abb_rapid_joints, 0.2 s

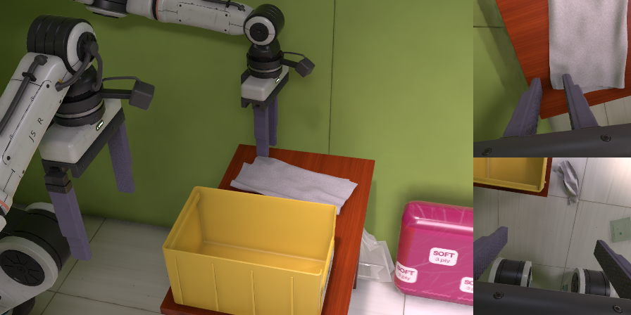R joints 61 3 -65 100 63 -115 84, 371 32 553, 0 0 -100, 0 -100 0, 128. L joints 40 51 -42 66 63 -83 -5, 488 469 385, -1 -3 -100, -14 -99 3, 32. Torso joints 11. Camera 752 -518 1107, -26 76 -59, 96 28 -6
T_ROB_R: MoveAbsJ [61.0,3.3,-65.0,100.2,62.6,-115.1,84.2], vmax, fine, tool0;
T_ROB_R: g_MoveTo 128.0;
T_ROB_L: MoveAbsJ [40.1,51.4,-41.7,65.7,63.5,-83.4,-5.1], vmax, fine, tool0;
T_ROB_L: g_MoveTo 31.5;
Set_torso [11.3];

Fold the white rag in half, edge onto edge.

T_ROB_L: MoveAbsJ [38.5,51.2,-41.7,66.0,62.7,-81.8,-3.0], vmax, fine, tool0;
T_ROB_L: g_MoveTo 21.5;
